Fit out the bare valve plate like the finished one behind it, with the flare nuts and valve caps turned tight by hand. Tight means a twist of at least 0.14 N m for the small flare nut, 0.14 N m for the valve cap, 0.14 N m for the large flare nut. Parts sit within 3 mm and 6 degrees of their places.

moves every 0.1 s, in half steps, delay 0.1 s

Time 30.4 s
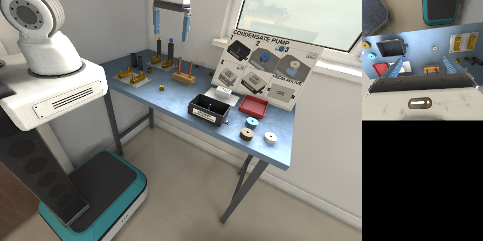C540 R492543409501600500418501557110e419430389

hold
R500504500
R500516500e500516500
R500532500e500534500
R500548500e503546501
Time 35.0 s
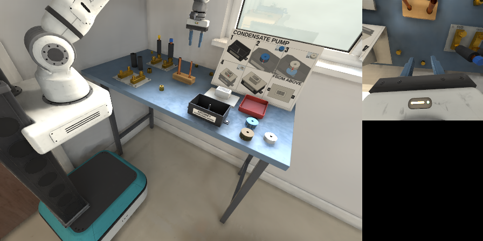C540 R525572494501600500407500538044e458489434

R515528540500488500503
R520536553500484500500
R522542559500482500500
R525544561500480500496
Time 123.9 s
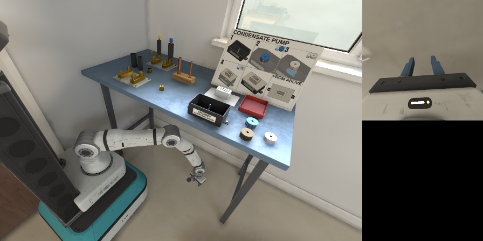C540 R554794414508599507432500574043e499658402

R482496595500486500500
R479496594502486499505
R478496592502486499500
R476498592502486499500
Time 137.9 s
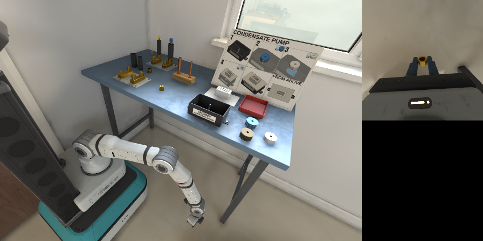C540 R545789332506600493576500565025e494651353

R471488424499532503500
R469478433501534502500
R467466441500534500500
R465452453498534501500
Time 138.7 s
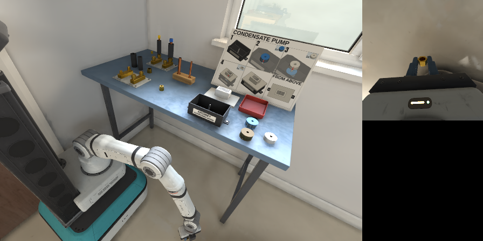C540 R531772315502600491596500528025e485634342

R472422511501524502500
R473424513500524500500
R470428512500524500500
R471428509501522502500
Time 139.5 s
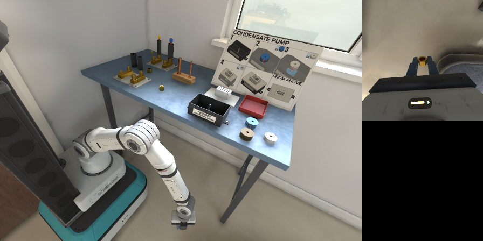C540 R520741319499600491600500494025e472606348

R470422512501522502500
R469422510501524502500
R471424509501524502500
R470426508500524500500
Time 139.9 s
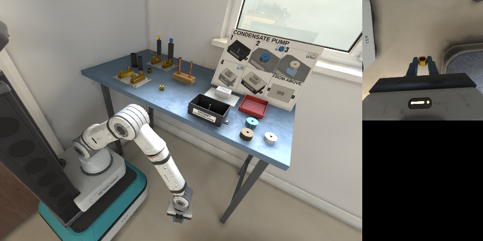C540 R514725321497600491598501478025e462594352

R471428509500524500500
R474430507500522500500
R477434508501520502500
R482448508501514502500
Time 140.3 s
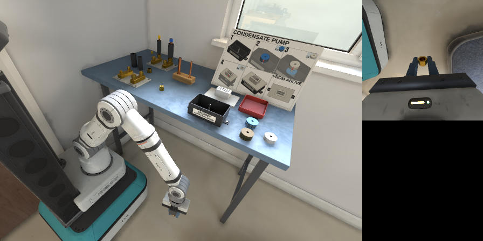C540 R508709323496600492592501461025e453584357

R485466506500510500500
R491484505
hold
R500500500501500502500
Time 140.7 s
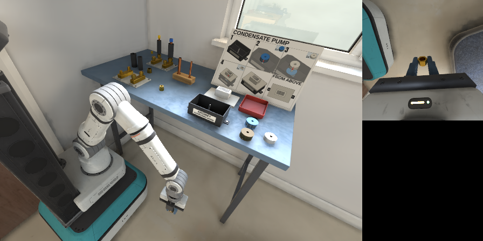C540 R506706324496600492591500459025e449582359

hold
hold
hold
R500496500
R500490500e498492501
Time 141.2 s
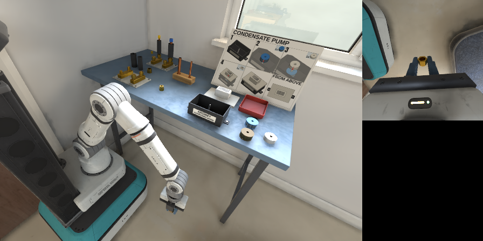C540 R506705324495600492591501459025e449582359

R500482500e498484501
R500476500e500476500
R500470500e502468499
R500464500e502462499
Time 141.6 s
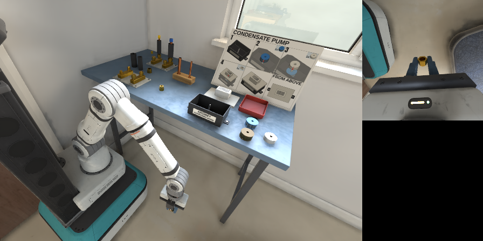C540 R506701324495600492591501459025e449577359

R500458500e500458500
R500452500e497456502
R500444500e493452504
R500448500e495454503
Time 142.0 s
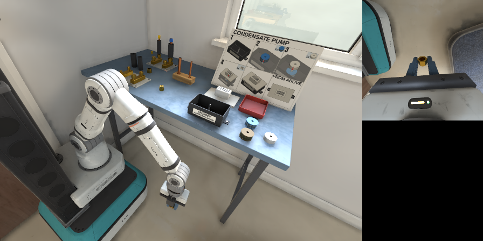C540 R506690324495600492591501459025e448568359

R500454500e498456501
R500460500e502458499
R500456500e500456500
R500454500e500456500
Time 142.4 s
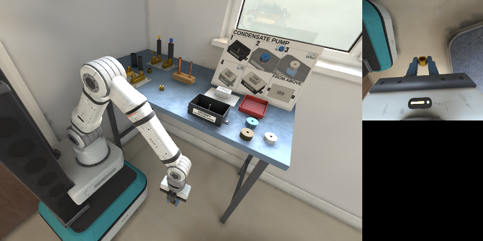C540 R506681324495600492591501459025e448559359

R500454500e498456501
R500458500e500458500
R500460500e502458499
R500458500e502456499
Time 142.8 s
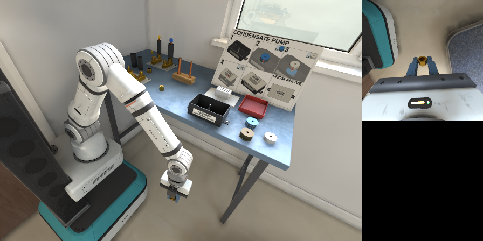C540 R506672324495600492591501459025e448550359

R500454500e500454500
R500454500e500454500
R500454500e498454501
R500456500e500456500
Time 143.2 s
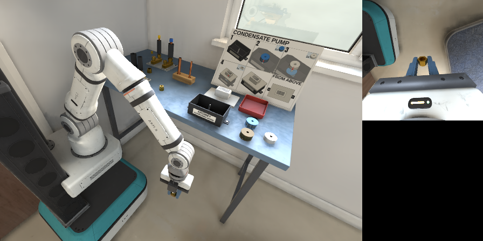C540 R506663324495600492591501459025e448541359

R500456500e500456500
R500458500e500456500
R500458500e500458500
R500458500e500458500
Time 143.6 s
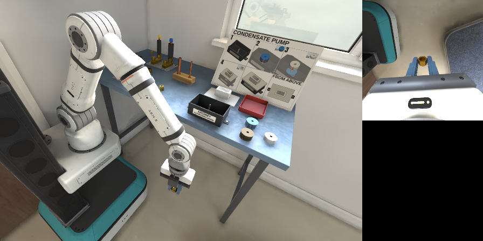C540 R506655324495600492591501459025e448532359

R500458500e500458500
R500458500e500458500
R500458500e500458500
R500454500e498456501
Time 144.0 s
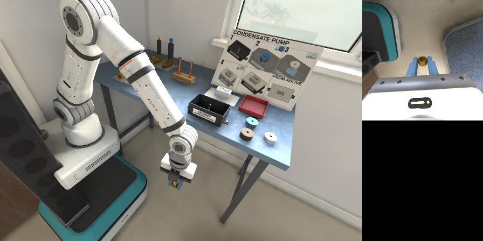C540 R506646324495600492591501459025e448523359

R500456500e500456500
R500454500e500456500
R500458500e500456500
R500456500e500456500
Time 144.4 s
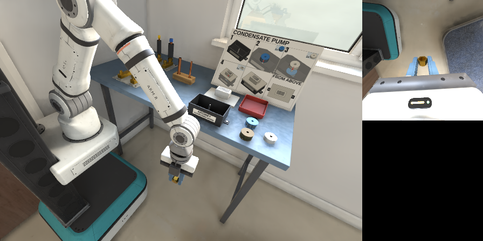C540 R506637324495600492591501459025e448514359

R500456500e500456500
R500456500e500456500
R500456500e500456500
R500456500e500456500
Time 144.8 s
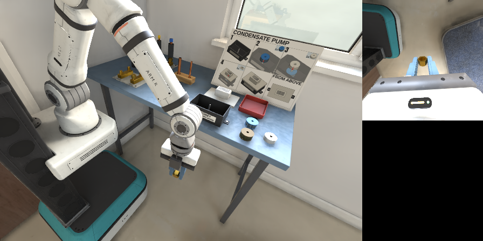C540 R506628324495600492591501459025e448505359

R500456500e500456500
R500456500e500456500
R500456500e500456500
R500454500e500456500
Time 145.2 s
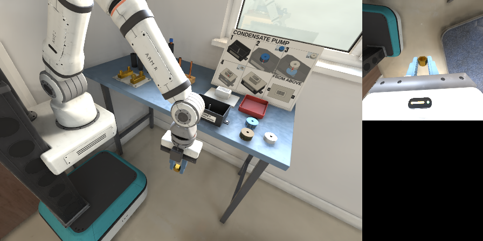C540 R506619324495600492591501459025e448496359

R500456500e500456500
R500456500e500456500
R500462500e502458499
R500466500e505460497
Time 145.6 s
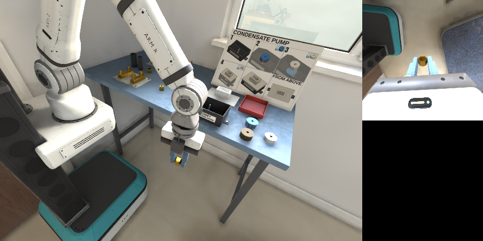C540 R506610324495600492591501459025e448487359

R500474500e506466499
R500480500
R500488500e500488500
R500492500
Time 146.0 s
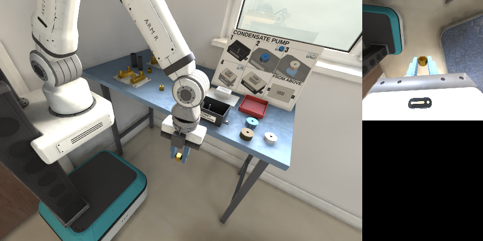C540 R506606324495600492591501459025e449482359

hold
hold
hold
hold
R501488502e500488500
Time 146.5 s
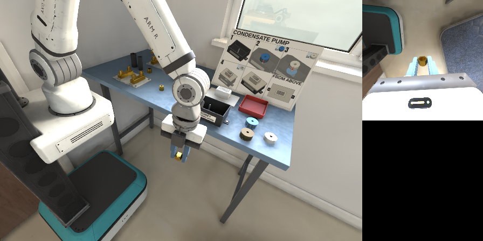C540 R506606324495600492591501459025e449482359

R501472502e500472500
R500456500e498458501
R500450500e497454502
R500452500e498454501
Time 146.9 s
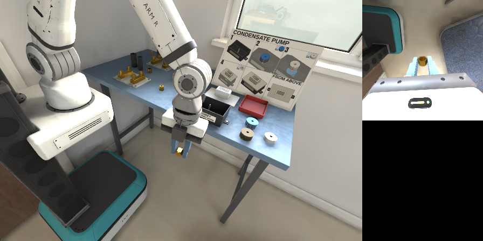C540 R506598324495600492591501459025e449475359

R500464500e503460498
R500482500
hold
hold
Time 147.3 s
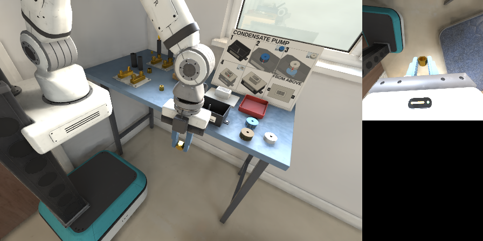C540 R506594324495600492591501459025e449470359

hold
hold
R491504509504506503500
R484508520507512505500
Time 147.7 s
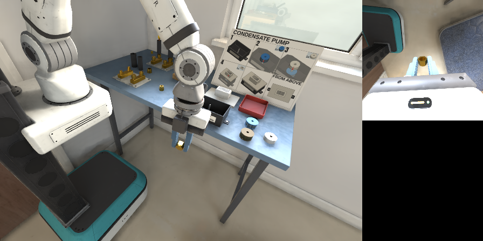C540 R506594324495600493590502457025e449470359

R477512529511520508500
R476512534513524511500
R476516539516524512500
R478516542516524512500
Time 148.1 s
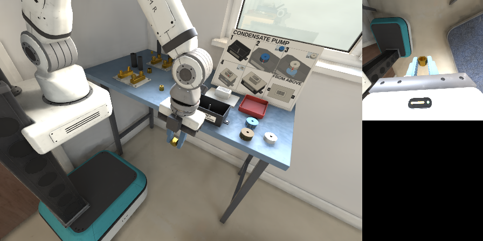C540 R501597331488599504582512445025e450471358

R477514545515526510500
R478510547515526510500
R479510544516526512500
R480510541516524512500
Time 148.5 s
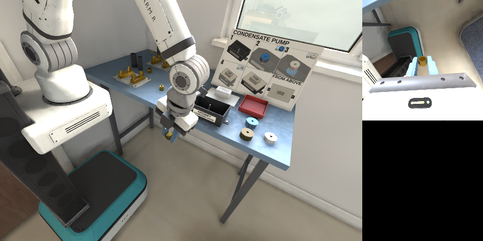C540 R496600341481596519568526431025e452472358

R480508541516524512500
R481506543514524513500
R481506543515526515500
R483506544515526515500
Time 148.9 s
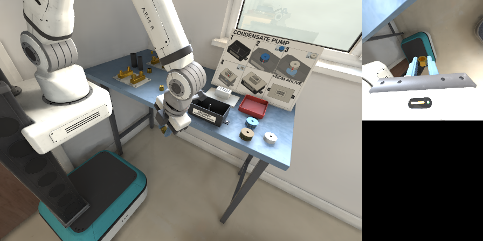C540 R492602349477593530554538425025e454473357

R483502544514524513500
R486500545514524513500
R488500544515524515500
R489500541515524515500
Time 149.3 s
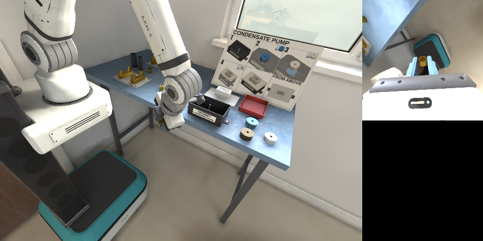C540 R489602359475586545534552421025e455474357

R488498539513524515500
R486496540513524515500
R486496540513524515500
R489496541513524515500
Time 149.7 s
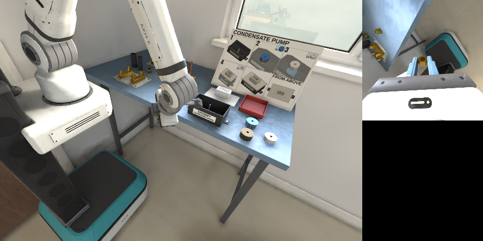C540 R486602366475579556517560422025e457476356

R490492540513524515500
R492490539513524515500
R495492535514524517500
R496496534514522517500
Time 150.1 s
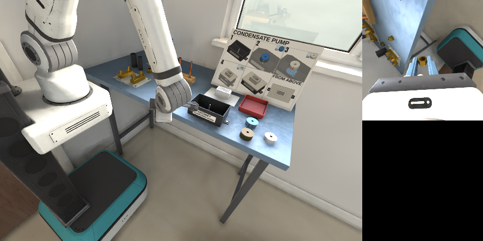C540 R484600375476571567496568427025e458477356

R498496533514522517500
R498494533514522517500
R499490535514522517500
R501490534513522518500
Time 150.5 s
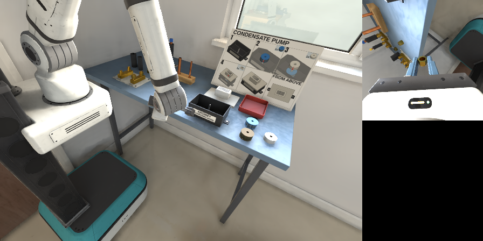C540 R484599383480559578474573437025e460479355

R501490534513522518500
R501492531512522516500
R502494520508514509500
hold
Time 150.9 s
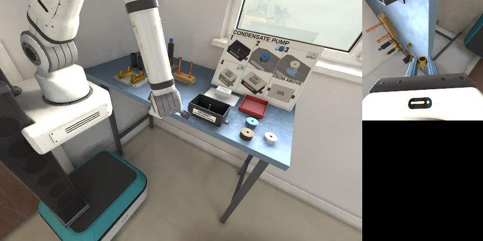C540 R484598388485553584460574446025e461480355

hold
hold
R503498510507510508500
R506494519511518515500
R507492524514522517500
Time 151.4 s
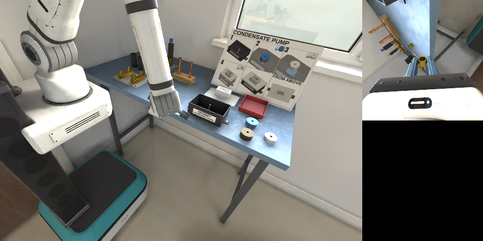C540 R484597389487550586455574450025e462481354

R507490524514522517500
R507490524515522519500
R508490523513522520500
R510492522513520520500
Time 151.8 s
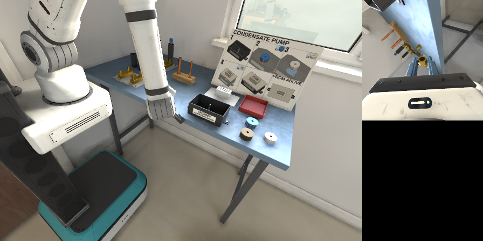C540 R486595394495539592439571466025e464483353

R511494519513520518500
R513496518514522517500
R513498515514522517500
R513498515515522519500
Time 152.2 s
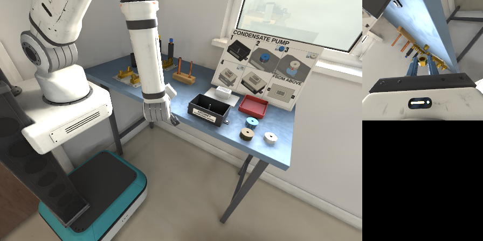C540 R488594399504530595426565482025e467486352

R514498513515520519500
R514498513515520519500
R515496510514522517500
R514498508513522518500
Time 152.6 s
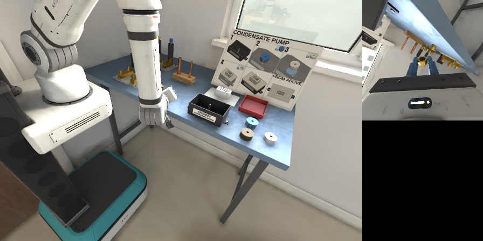C540 R491594401515521597416555500025e469489351

R515498506514520517500
R515500503514520517500
R514504501515522519500
R514504501515522519500
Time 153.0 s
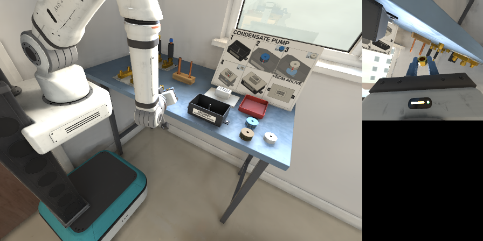C540 R494593402527515595412543518025e472492350

R516504500514522517500
R516504500514520517500
R515506498514520517500
R516510496516522516500
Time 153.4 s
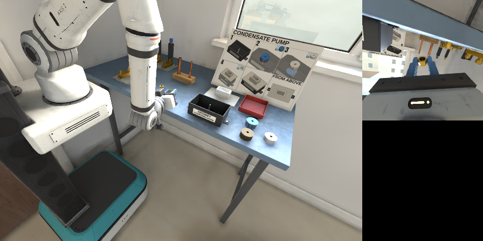C540 R497594403539509592411529535025e474496349

R517512493516522516500
R518512492514522517500
R517510490514522517500
R515512489516522516500
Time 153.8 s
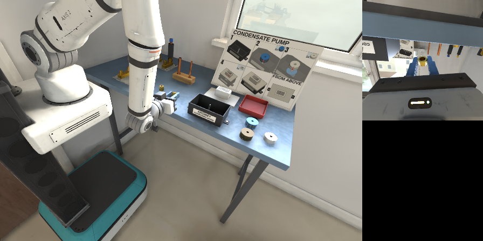C540 R502597401554505584416511553025e478501348

R513516490516522516500
R512526493511516512500
R510534494507510508500
R507534496
